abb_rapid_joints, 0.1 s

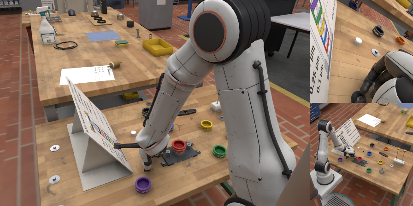R joints -19 20 139 -117 29 139, 516 81 3, 0 0 -100, 93 -38 0, 5, tips 24 47 154, 25 86 156, 9 61 106, -14 57 94, -30 55 84. Torso joints 505. Base. Camera -100 295 725, 78 -30 -55, -34 -94 3
MoveAbsJ [-18.9,20.2,138.9,-116.6,28.6,138.6], vmax, fine, tool0;
g_MoveTo 5.3;
Set_thumb [24.2,47.1,154.3];
Set_index [25.5,85.9,156.2];
Set_middle [9.0,61.4,105.8];
Set_ring [-13.8,56.9,93.5];
Set_little [-30.3,55.4,84.4];
Set_torso [505.0];
Set_base [0.0,0.0,0.0];

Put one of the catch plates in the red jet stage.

MoveAbsJ [-18.9,20.5,138.8,-117.2,28.8,139.2], vmax, fine, tool0;
g_MoveTo 5.6;
Set_thumb [24.2,46.7,154.3];
Set_index [25.4,86.0,156.2];
Set_middle [9.6,61.8,105.1];
Set_ring [-13.8,56.9,93.4];
Set_little [-30.4,55.4,85.2];
